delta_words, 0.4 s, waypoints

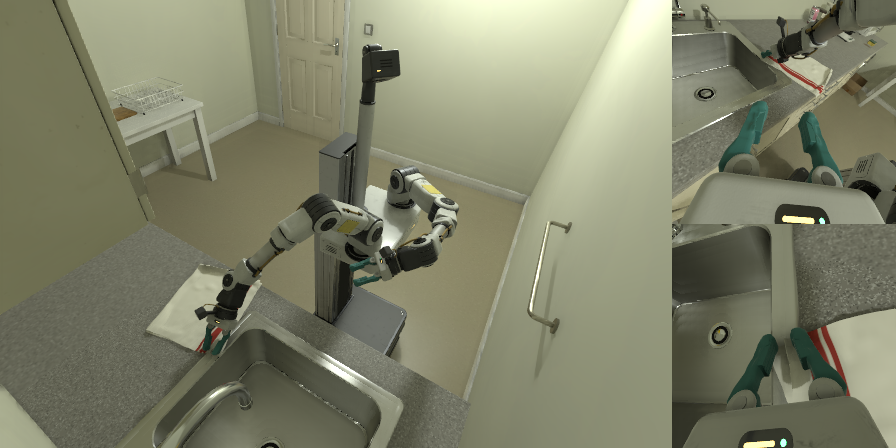R -319 898 497, -31 65 -70, -92 0 40, 15. L 82 724 627, -93 35 -13, -16 -4 99, 36. Camera 1837, 2 65 76, 100 -3 0

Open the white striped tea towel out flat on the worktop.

R up 6 tipaway 0 open 5 L right 0
